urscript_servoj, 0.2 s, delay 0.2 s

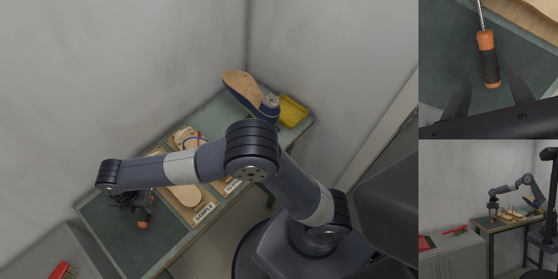R joints -41 40 69 -1 71 89, 457 334 73, 2 -2 -100, -75 -66 0, 50. Torso joints 427. Base. Camera 56 363 884, 43 -35 -83, -70 -71 -7
servoj([-0.7096, 0.6897, 1.2052, -0.0256, 1.2464, 1.5613])
rq_move(140)
set_torso([0.427])
set_base([0.000, 0.000, 0.0000])

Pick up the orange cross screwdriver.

servoj([-0.7286, 0.7002, 1.2195, -0.0874, 1.2329, 1.6774])
